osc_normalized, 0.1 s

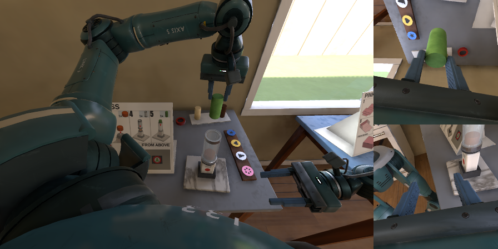R 360 -7 162, -57 74 -35, 79 61 0, 62. L 429 236 326, 23 13 -96, -49 87 0, 37. Base. Head 43 42. Camera 91 57 537, 54 51 -67, 68 -73 0

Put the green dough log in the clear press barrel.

[0.000, 0.000, 0.000, 0.000, 0.000, 0.000, -0.12, -0.114, -0.072, 0.043, 0.000, 0.000, 0.000, 0.44, 0.000, 0.000, 0.000, 0.000, 0.000]
